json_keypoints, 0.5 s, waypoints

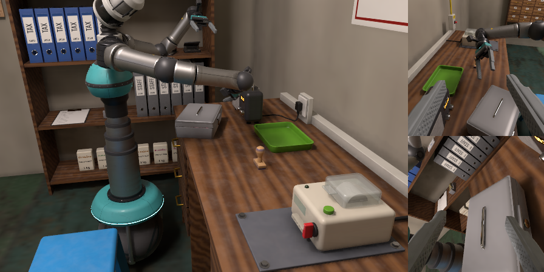R 442 -201 193, -20 90 -39, 57 -22 -79, 78. L 447 116 405, 13 -95 -29, -98 -17 13, 80. Camera 149 -1579 588, 15 91 -39, 99 -17 -2
{"right": {"points": [466.3, -308.4, 239.6, 413.8, -190.2, 231.3, 470.2, -211.3, 153.9]}, "left": {"points": [432.1, 229.5, 438.8, 398.3, 107.1, 411.2, 496.0, 124.0, 397.9]}}

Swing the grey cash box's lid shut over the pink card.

{"done": true}
